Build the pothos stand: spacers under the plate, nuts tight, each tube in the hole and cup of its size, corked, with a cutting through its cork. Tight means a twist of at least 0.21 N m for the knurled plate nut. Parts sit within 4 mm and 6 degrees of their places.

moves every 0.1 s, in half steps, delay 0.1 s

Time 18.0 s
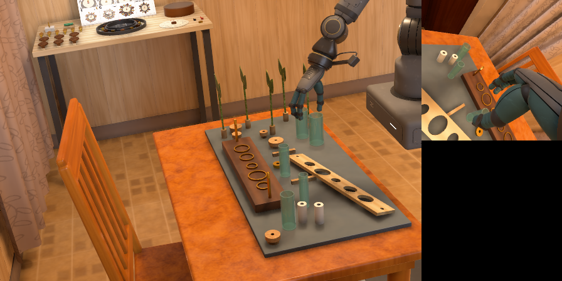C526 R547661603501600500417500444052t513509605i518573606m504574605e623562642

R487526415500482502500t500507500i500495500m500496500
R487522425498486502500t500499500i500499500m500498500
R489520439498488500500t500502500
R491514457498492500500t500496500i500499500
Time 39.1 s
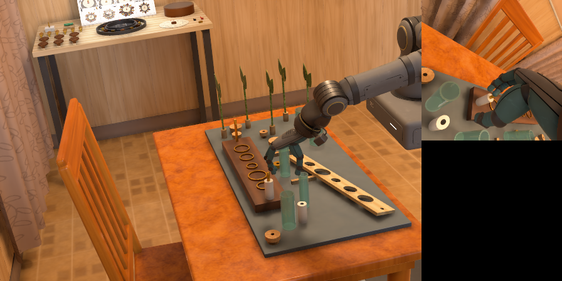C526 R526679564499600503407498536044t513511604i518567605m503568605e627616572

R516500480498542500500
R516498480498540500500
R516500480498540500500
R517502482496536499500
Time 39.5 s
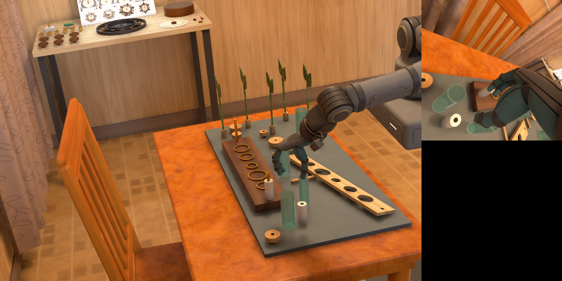C526 R529679560499600502418498558044t513511604i518567605m503568605e626623571

R515508483498532498500
R513518483498526500500
R509528486500520500500
R509538492
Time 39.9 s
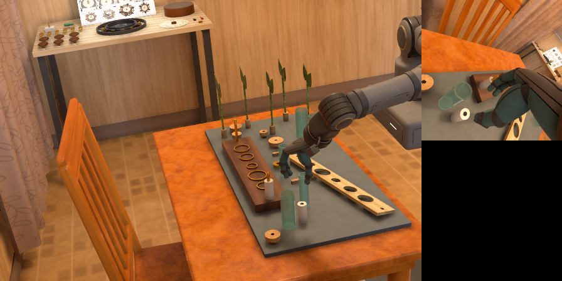C526 R532681556499600501431499572044t513511604i518567605m503568605e623625571

R505542497
R502542500498502500500
R500536500
R500524502
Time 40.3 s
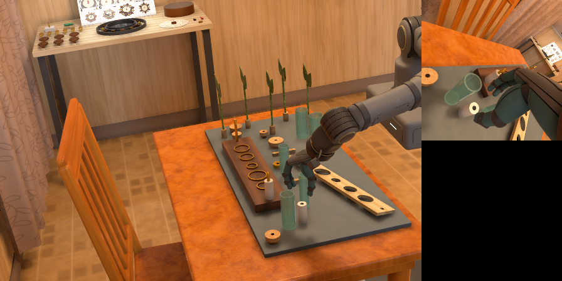C526 R533688555499600500433499575044t513511604i518567605m503568605e622629571

R500514502
hold
hold
hold
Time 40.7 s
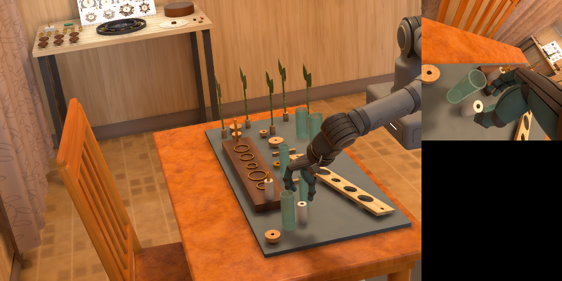C526 R533690555499600500434499575044t513511604i518567605m503568605e622630571

R500502502
R500506502
R500510502
R498514500
R498520500
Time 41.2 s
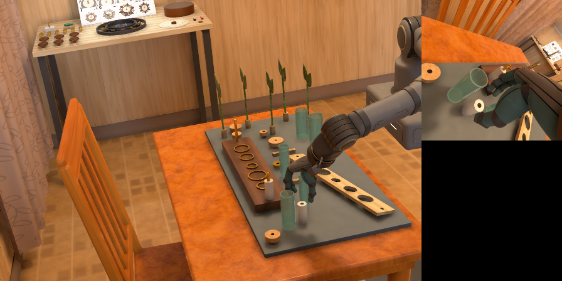C526 R533692555499600500434499575044t513511604i518567605m503568605e622631571

R498526498
R498528498e495522503
R500530498
R500526500
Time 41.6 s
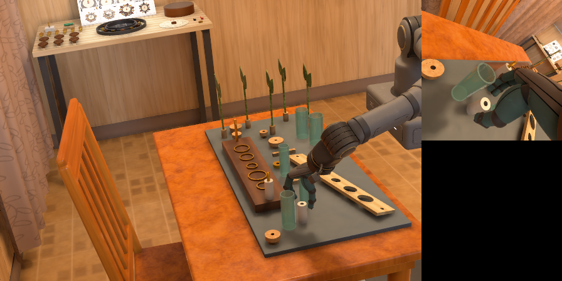C526 R533696555499600500434499575044t513511604i518567605m503568605e621633571

R500524502
R498516502
R496512503
R498506500
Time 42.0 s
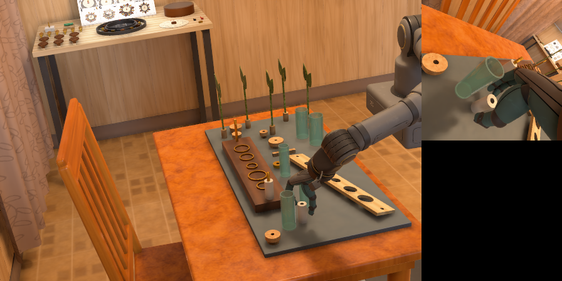C526 R533700555499600500434500575044t513511604i518567605m503568605e621636572

hold
hold
hold
Rt500506500i499495500m500495500
hold
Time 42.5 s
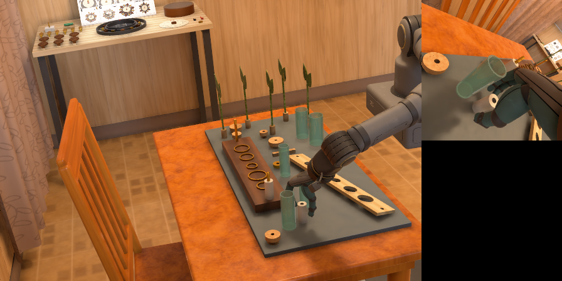C526 R533701555499600500434500575044t513511604i518567605m503568605e620636572

Ri500495500m500495500
Rt500504500i500496500m500496500
Rt500504500i500496500m500496500
Ri500496500m500496500
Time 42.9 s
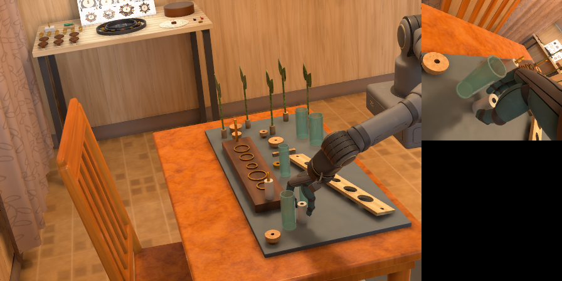C526 R533701555499600500434500575031t513517604i518561605m503561605e620636572

Rt500504500i500496500m500496500
Rt500504500i500496500m500496500
Rt500504500i500496500m500496500
Rt500504500i500496500m500496500
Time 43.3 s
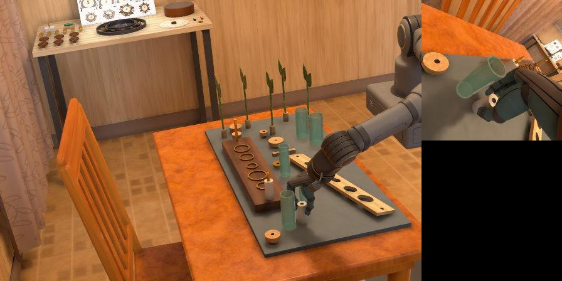C526 R533701555499600500434500575022t513522604i518556605m503556605e620636572

Rt500504500i500496500m500496500
Rt500504500i500496500m500495500
Rt500499500i500496500m500501500
Ri500495500m500501500
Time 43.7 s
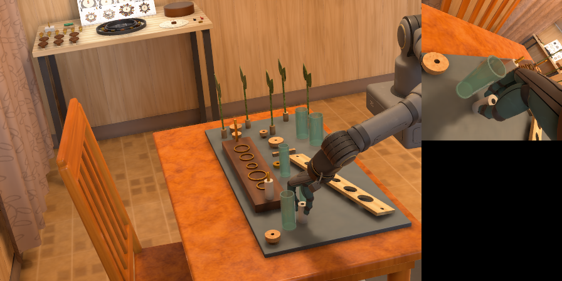C526 R533701555499600500434500575015t513524605i518552605m503553606e620636572

Rt500507498i500498499m500497499
Rt501515496i500495498m500494499
hold
Rt501514496i499493497m501495498
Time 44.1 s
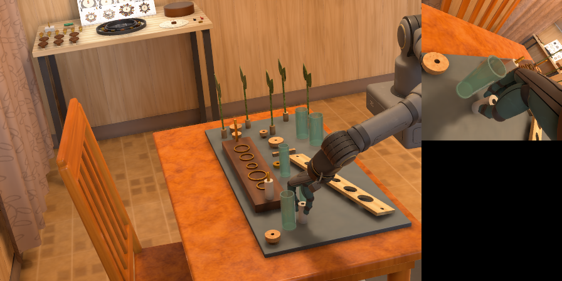C526 R533701555499600500434500575013t513526604i518550605m503553606e620636572

R498496502t501514496i499492497m501494497
R498492502
R498484502
R500472502
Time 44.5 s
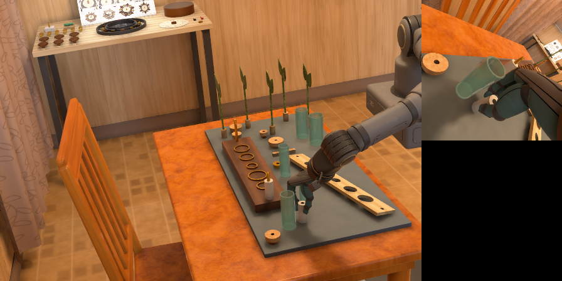C526 R533700555499600500434500575013t513526604i518550605m504553605e620636572

R498460502
R498446502
R496438503
R496432503
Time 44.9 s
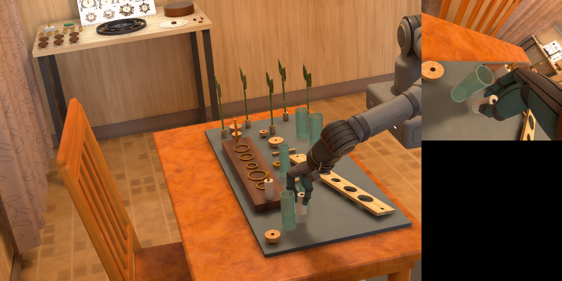C526 R532693555499600500434500575013t513526604i518550605m504553605e621633572

R496428503e506472499
R498426502
R499430506
R496434511502498498500
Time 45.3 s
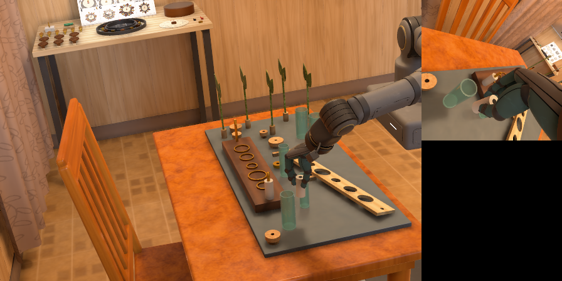C526 R532681555499600500434500575013t513526604i518550605m504553605e622627571

R495444524500496498500
R490456539500492500500
R486468560500488500500
R481482577502484500500e519480502
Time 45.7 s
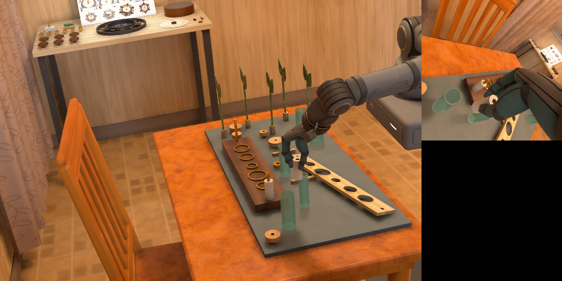C526 R531671559500600500431500573013t513526604i518550605m504553605e624621571

R478490592502482500500t501516495i500492497m500493497e515480501
R474496603502480500500t501518494i500490497m500492497e509476502
R473496608500480500500t501519493i499489496m500491496e499466506
R473498610500480500500e489460508
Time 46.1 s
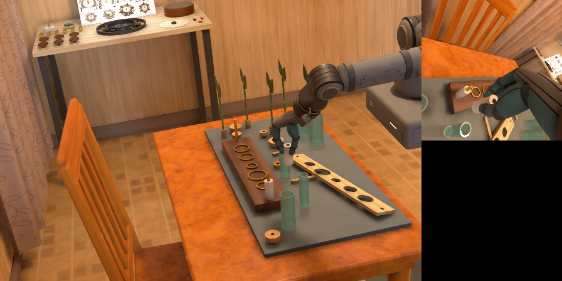C526 R527670575500600500424500565012t513527604i518550605m503553605e626617572

R473496608500480500500e480456512
R471492608502480500500e470448514
R467496609502480500500e457444521
R465496609500480500500e448440527
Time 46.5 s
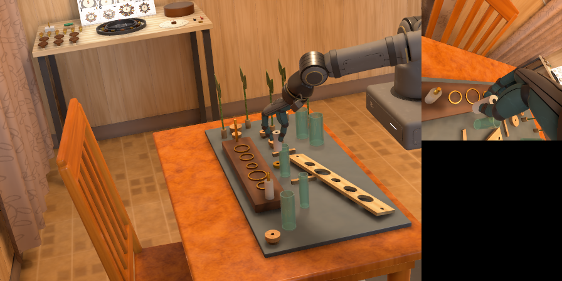C526 R523669594501600500416500555012t513527604i517550605m503553605e623609574

R467498609500480500500
R472498610500480500500
R473496610502480500500
R475492605502480500500
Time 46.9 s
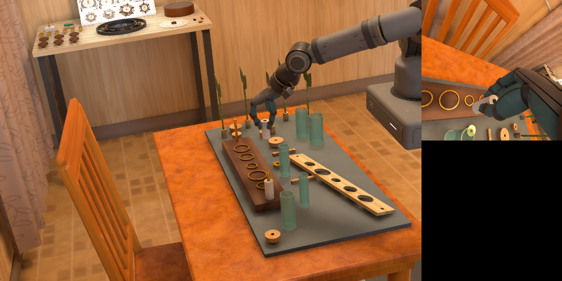C526 R517669612501600501410501544012t513527604i517550605m503553605e613598579

R477492595500482500500
R482494579500484500500e451448567
R486498562500488500500t500512496i500493497m501493497e464464552
R490500543500490500500e475478536
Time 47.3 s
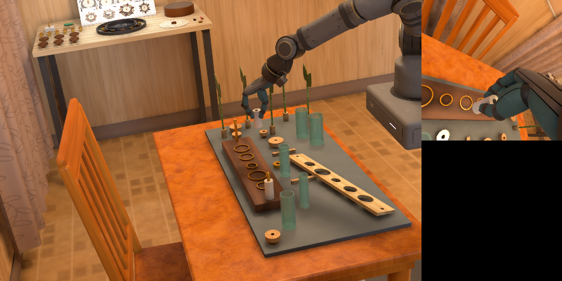C526 R513668628501600501406501535012t514527604i517550605m503553605e603586592

R493502526e484486524
Rt500513496e492494512
hold
hold
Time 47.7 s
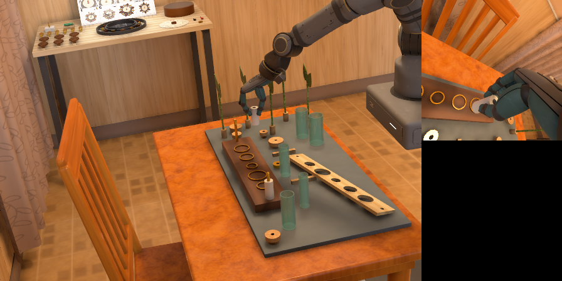C526 R512668632501600501405501531012t513526604i518550604m503553605e599583597

R497500507
R495500513
R488502523
R484502532502500500500
R478506543
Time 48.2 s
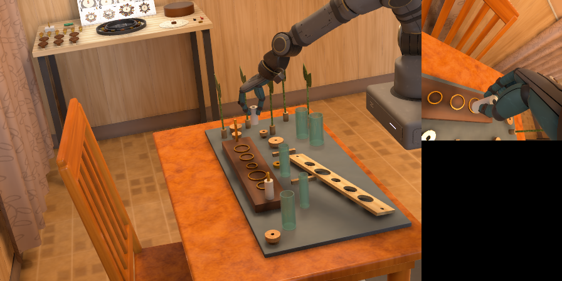C526 R512668634501600501405501531012t513526604i518550604m503553605e598583598

R472508555
R468508564502500500500
R465506568
R467504566502500500500
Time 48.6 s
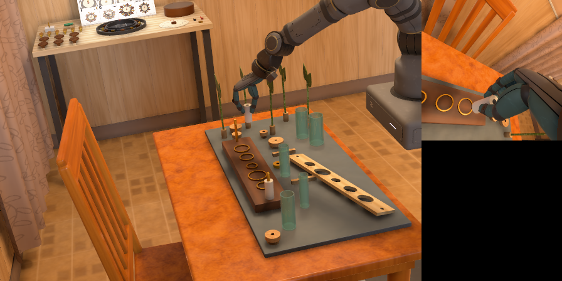C526 R507669642501600502405501531012t513526604i518550604m503553605e592584603

R468504564
R473508557502500500500e462520524
R475510548
R479512535
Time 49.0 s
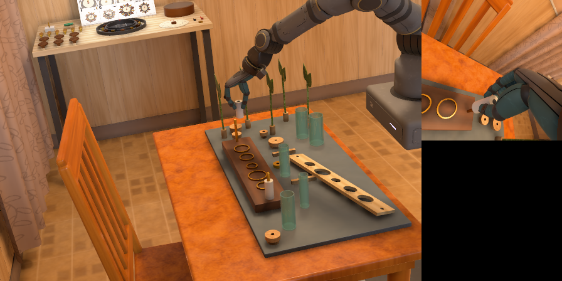C526 R502671653502600503405501532012t513526604i518550604m503553605e584586608

R483514526
R489514517
R494510511
R497506507
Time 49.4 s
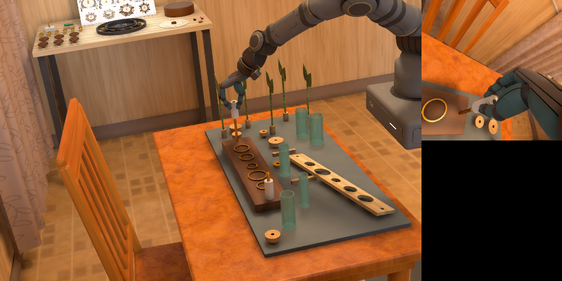C526 R499673659502600504405501531012t513526604i518550604m503553605e580590611

hold
R498502502
hold
Ri500494498
hold
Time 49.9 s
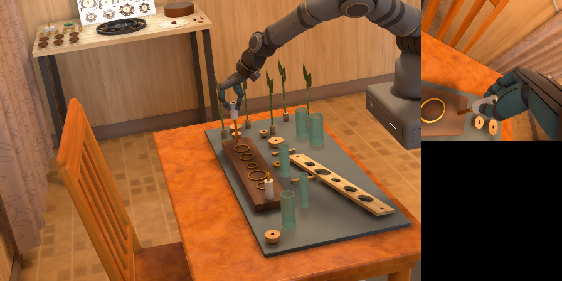C526 R498674659502600504405501531012t513526604i518550604m503553605e579590612

hold
hold
R502500502
R502502500
R502502500
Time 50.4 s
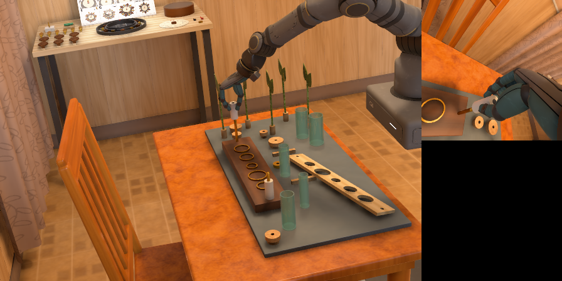C526 R498674660502600504405501531012t513526604i518550604m503553605e579590612

R500502500
R500502502
hold
hold
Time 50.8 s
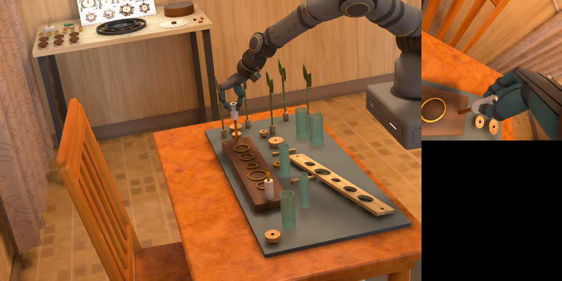C526 R498675659502600504405501531012t513526604i518550604m503553605e579590612

hold
R500500502
hold
R500504502
R500506502
R500508502
R500506502
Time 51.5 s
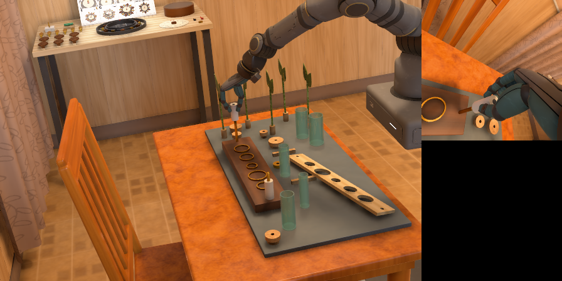C526 R499675660502600504405501531012t513526604i518550604m503553605e579590612

R500506500
R500508500
hold
R500506502
